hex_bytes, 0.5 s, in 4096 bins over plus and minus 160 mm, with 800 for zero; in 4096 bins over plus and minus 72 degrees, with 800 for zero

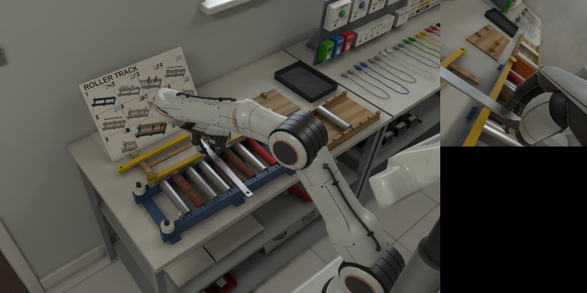R -36 967 971, 2 100 -3, 84 0 54, 13, tips 22 50 176, 34 85 177, 9 85 177, -15 61 79, -31 60 72. Base. Camera 1106, 0 70 72, 100 0 0

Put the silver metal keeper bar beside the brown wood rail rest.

BDD7728707F0802269FFF800800800800800800800800800800800800800800800800800800
